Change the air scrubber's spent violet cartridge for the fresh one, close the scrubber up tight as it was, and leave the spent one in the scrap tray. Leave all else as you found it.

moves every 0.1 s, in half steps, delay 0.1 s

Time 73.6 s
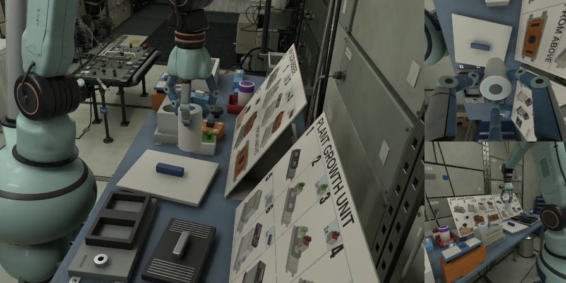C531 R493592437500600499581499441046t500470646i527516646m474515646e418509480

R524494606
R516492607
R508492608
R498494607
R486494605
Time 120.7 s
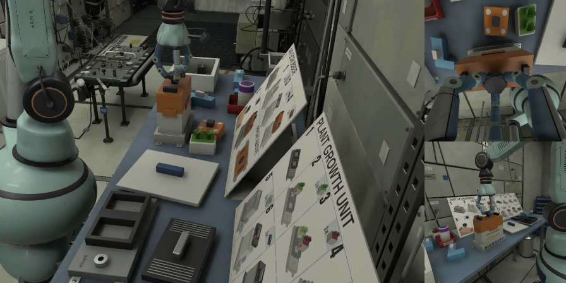C531 R476599508500600500421500438033t500475646i521512646m479512646e400507475

R500498500500516500500
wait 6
Rt500511496i487493494m512491494
Rt500499500i499500500m501500500
R498498500500496500500t500498500i502501500m498501500
R498498500500486500500t500496500i503502500m497502500
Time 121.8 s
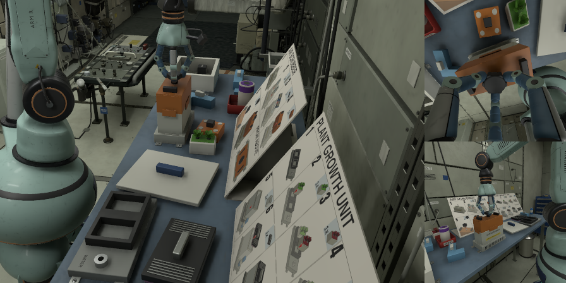C531 R476599508500600500417500444036t500473647i522512646m478513646e400507475

R500498500500460500500t500494500i507504500m494504500
R500500500500432500500t500493500i507504500m494504500
R500500500500410500500t500496500i505503500
R500500500500396500500m498501500
R500500500500392500500
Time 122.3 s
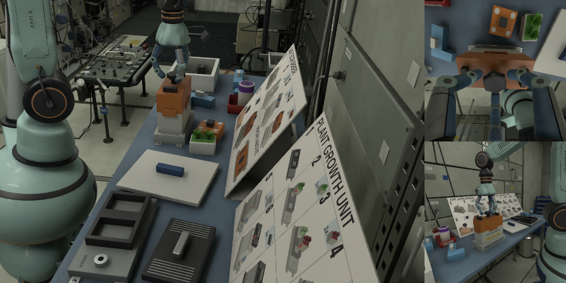C531 R476599508500600500462500408051t500466647i529517646m471517646e400507475

R500500500500392500500
R500500500500390500500
R500500500500388500500
R500500500500390500500
R500500500500390500500
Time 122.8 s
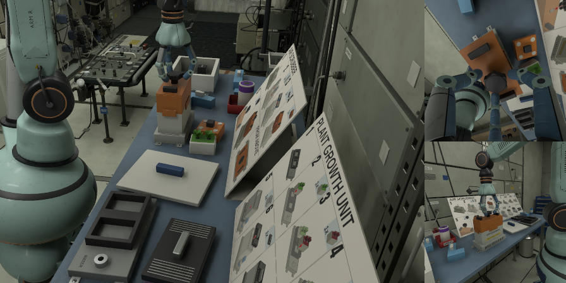C531 R476599508500600500561500420052t500466647i529517646m471517646e400507475

R500500500498392500500
R500500500498390500500
R500500500500390500500
R500500500500390500500
R500500500500392500500
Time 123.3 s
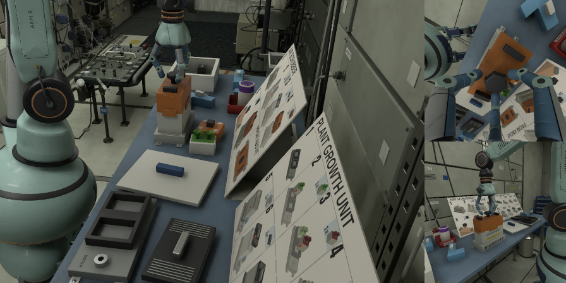C531 R476599508500600500599500511052t500466647i529517646m471517646e400507475

R500500500500390500500
R500500500498390500500
R500500500498390500500
R502500500500390500500
R500500500500390500500
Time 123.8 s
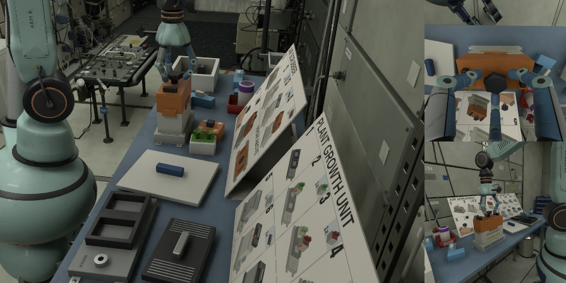C531 R476599508500600500540500592052t500466647i529517646m471517646e400507475

R500500500498390500500
R500500500498392500500
R500500500500390500500
R500500500500392500500
R500500500500404500500
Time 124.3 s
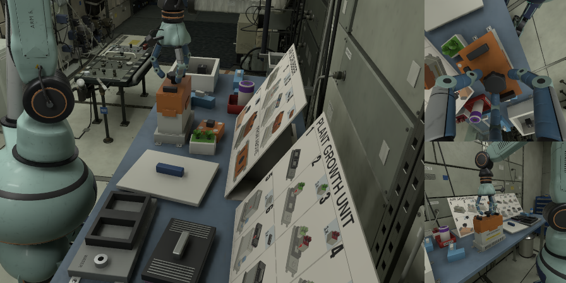C531 R476599508500600500433500574052t500466647i529517646m471517646e400507475

R500500500500420500500
R500500500500454500500
hold
R500500500500498500500
hold
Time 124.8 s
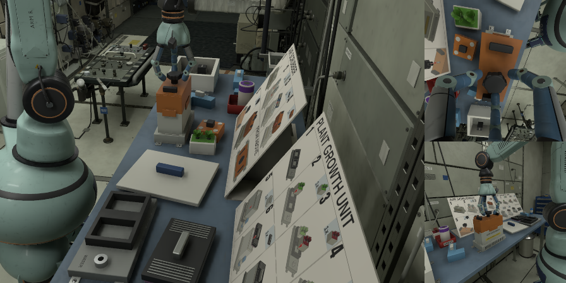C531 R476599508500600500410500544052t500466647i529517646m471517646e400507475

hold
hold
hold
R500502500
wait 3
Rt500512500i490494500m509494500
R500500500500502500500
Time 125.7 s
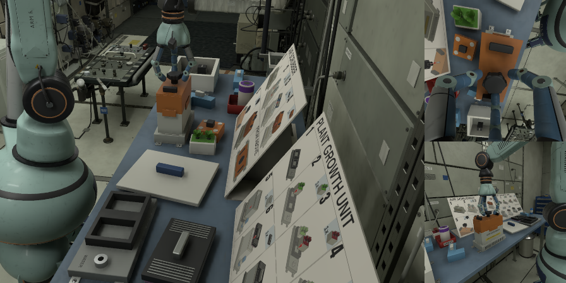C531 R476599508500600500410500544048t500468647i528516646m473516646e400507475

R500500500500506500500t500510500i491495500m509495500
R500500500500514500500t500504498i495497498m505497498
R498502500500538500500t500512494i486492493m515491492
R498502500500566500500t500519490i477487486m523485486
R500500500500590500500t500520490i476488486m524485486
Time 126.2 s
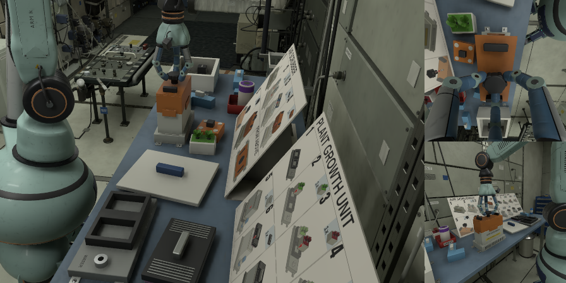C531 R476599508500600500427500568033t500475646i521511646m479513646e400507475

R500500500500604500500
R500498500500608500500m523485486
R500498500500610500500i477488487
R500500500500610500500
R500500498500610500500
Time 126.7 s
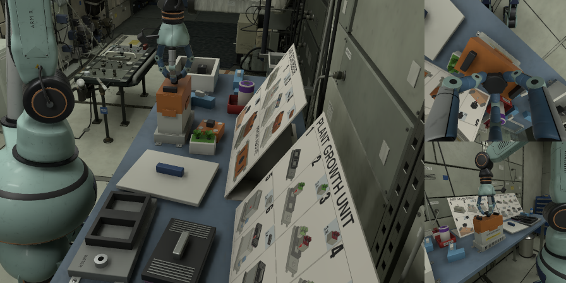C531 R476599508500600500519500598033t500476646i521511645m479513646e400507475

R500498498500610500500
R500498498500610500500
R500500498502610500500
R500500498502610500500
R498498498500610500500m522483486
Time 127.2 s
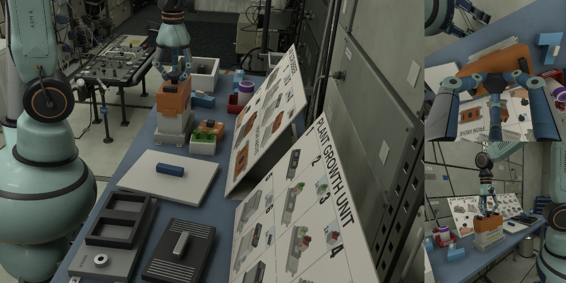C531 R476599508500600500595500533033t500476645i521512646m479513646e400507475

R500498498500610500500
R500500498500608500500
R498498498500610500500
R498498498500612500500
R498498498502610500500t500518492i476489487
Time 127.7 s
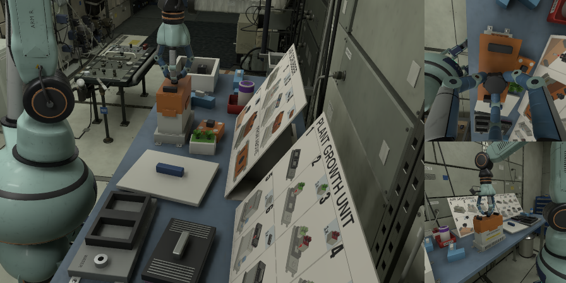C531 R476599508500600500568499427033t500476645i521511646m479513646e400507475

R498498498502608500500
R498498498500610500500
R498498498500612500500
R498500500500610500500
R498500500500610500500
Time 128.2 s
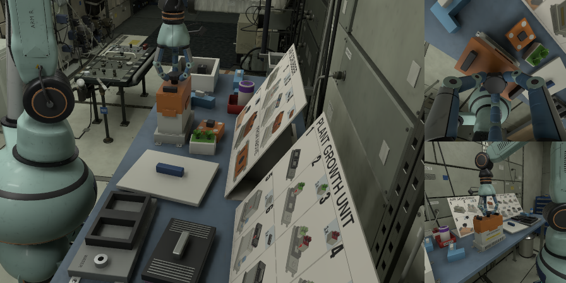C531 R476600508500600500472500404033t500475646i521511645m479513646e400507475

R498498500500608500500m521483486
R498498500500598500500
R498498500500580500500
R498498500500546500500
R498498500500516500500
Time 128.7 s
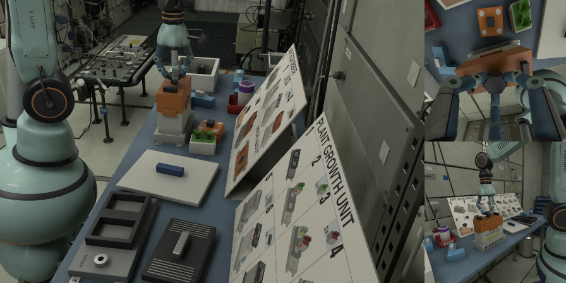C531 R476600508500600500418500443033t500475646i521511645m479512645e400507475

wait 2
Rt500510496i487495494m511491494
R498498500500498500500t500501500i499500500m501500500
R498498500500494500500t500498500i502501500m498501500
R498500500500486500500t500496500i503502500m497502500
R500500500500460500500t500494500i506504500m494503500
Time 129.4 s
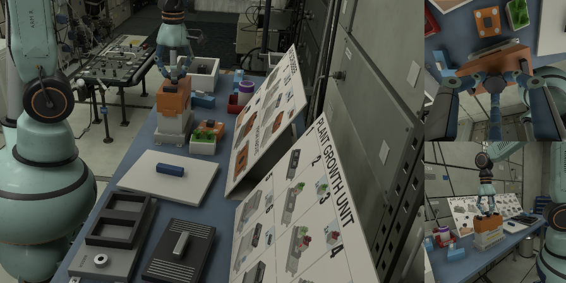C531 R476599508500600500419500442038t500472646i523512646m477513646e400507475

R500500500500432500500t500493500i506504500m494504500
R500500500500410500500t500496500m496503501
R500500500500396500500i502502501
R500500500500390500500
R500500500500390500500
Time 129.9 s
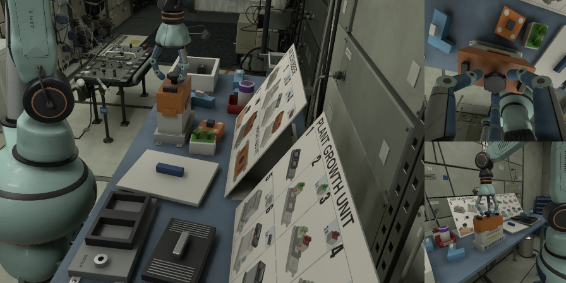C531 R476599508500600500481500402052t500466646i529517646m471517647e400507475

R500500500500392500500
R500500500500390500500
R500500500500388500500
R500500500500390500500
R500500500500392500500
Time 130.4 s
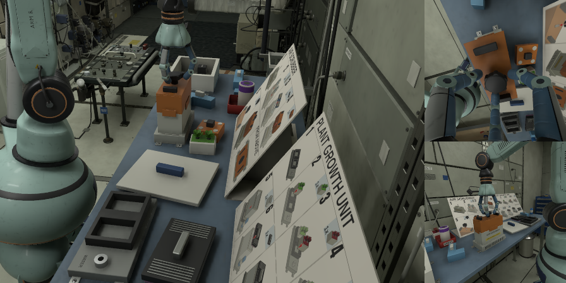C531 R476599508500600500576500434052t500466646i529517647m471517647e400507475

R500500500500390500500
R500500500498390500500
R500500500498390500500
R502500500500390500500
R502500500500390500500
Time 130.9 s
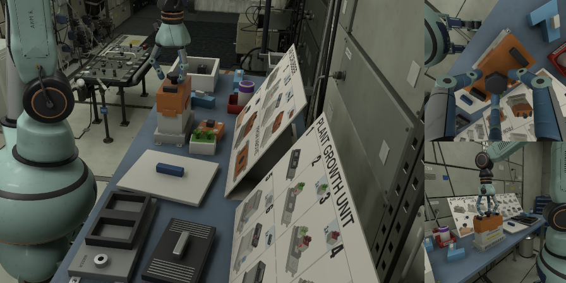C531 R476599508500600500591500542052t500466646i529517647m471517647e400507475

R500500500500390500500
R500500500500388500500
R500500500498390500500
R500500500498392500500
R500500500500392500500
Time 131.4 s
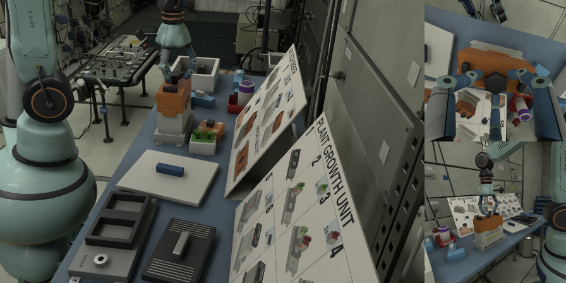C531 R476599508500600500520500598052t500466646i529517647m471517647e400507475

R500500500500390500500
R498500500500390500500
R500500500500394500500
R500500500500404500500
R500500500500420500500
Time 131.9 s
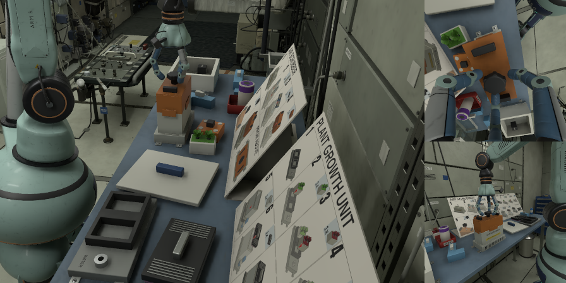C531 R476599508500600500421500562052t500466646i529517647m471517647e400507475

R500500500500452500500
hold
hold
hold
Rt500511500i489494500m510494500
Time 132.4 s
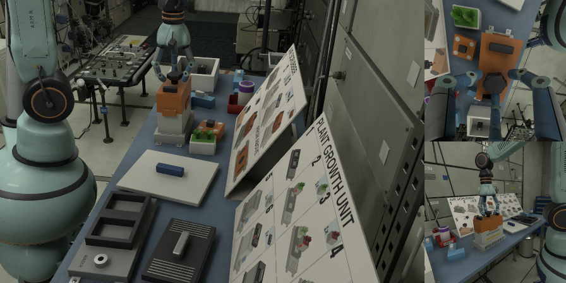C531 R476599508500600500410500544051t500466646i529517647m471517647e400507475

hold
R500500500500506500500t500508500i496498499m506496499
R500500500500514500500t500504498i493496496m508495496
R500500500500540500500t500511495i485491492m516490492
R498500500500568500500t500518491i477486487m523485486
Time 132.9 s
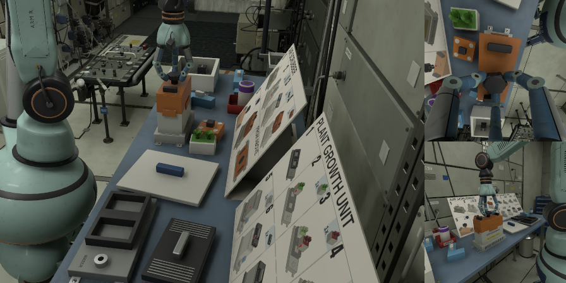C531 R476599508500600500422500563034t500475646i521512646m479513646e400507475

R500500500500590500500
R500500500500604500500t500519491i477487487m523485486
R500498498500608500500t500519491i476486486m524484486
R500498498500610500500
R500498498500610500500t500519491
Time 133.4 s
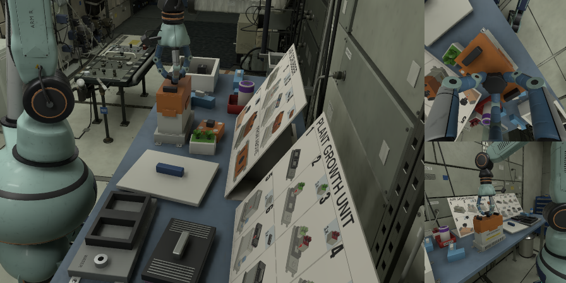C531 R476600508500600500509500600033t500475646i520512646m479513646e400507475

R500498498500610500500
R500498498500612500500
R500498498500608500500
R498498498500610500500
R498498498500610500500
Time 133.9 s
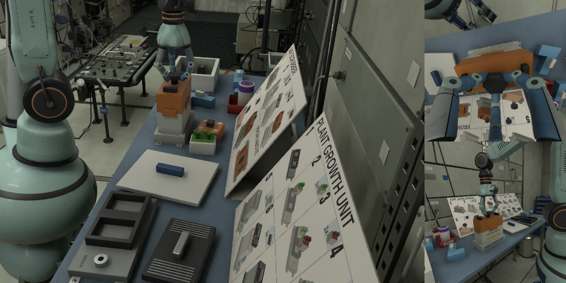C531 R476600508500600500586500551033t500475645i520512646m479513646e400507475

R498498498500610500500
R498498498500610500500
R498498498500610500500
R498498498500610500500m523482485
R498498498502608500500
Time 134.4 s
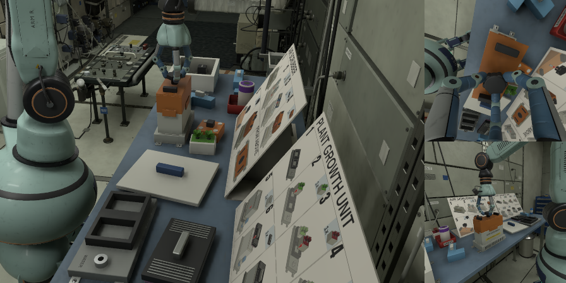C531 R477600508500600500582500442033t500475646i521512646m479513646e401507475

R498498498502608500500
R498498498500610500500
R498498500500610500500
R498498500500608500500
R498498500500610500500
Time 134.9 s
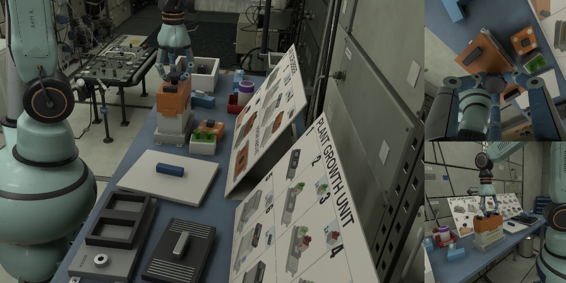C531 R476600508500600500492500400033t500475646i521512646m479513646e400507475

R498498500500610500500
R498498500500606500500
R498498500500598500500
R498498500500582500500
R498498500500548500500
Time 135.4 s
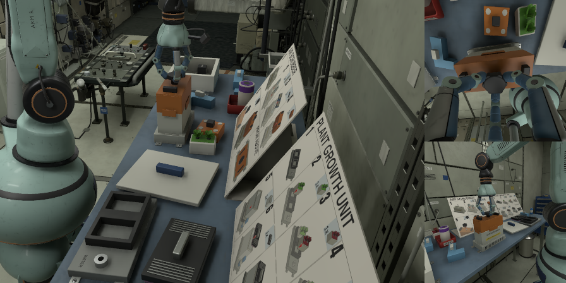C531 R476600507500600500418500442033t500475646i520512646m479512646e400507475

Rt500520491i476487487
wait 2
Rt500511496i487493495m512491494
Rt500500499i500499500m501500500
R500498500500494500500t500498500i502501500m498501500
R500500500500486500500t500496500i503502500m497502500
